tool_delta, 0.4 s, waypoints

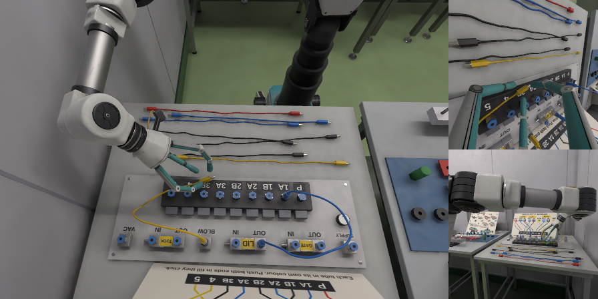R -69 600 215, 56 83 -7, 65 -48 -59, 37, tips 0 -25 200, 22 13 200, -21 12 199. Base. Camera 654, -1 90 43, 100 1 0

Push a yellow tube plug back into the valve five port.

R497495507501500499502t500500500i501500500m499501500 B500500500
